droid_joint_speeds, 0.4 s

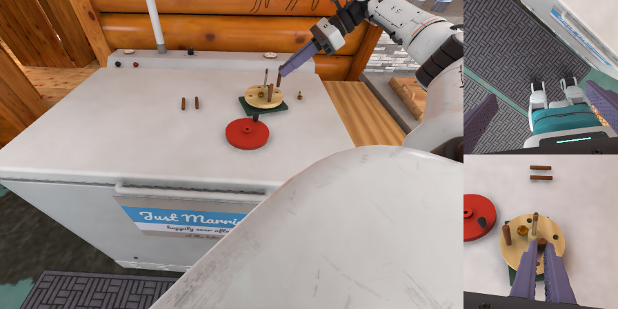R joints 100 86 -89 49 -52 89 -77, 453 -618 120, 52 48 -71, 68 -73 0, 10. L joints 153 8 -110 58 -32 115 -128, 367 65 411, 0 0 -100, 0 -100 0, 128. Torso joints 401. Base. Head -45 47. Camera 126 -56 398, 48 -48 -73, -71 -71 0

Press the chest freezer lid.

[0.26, 0.06, 0.25, 0.64, -0.66, -0.09, -0.18, 1.00, 0.00, -0.01, 0.00, -0.01, 0.00, 0.00, 0.00, 0.00, 0.000, 0.000, 0.000, 0.000, 0.00, 0.00]
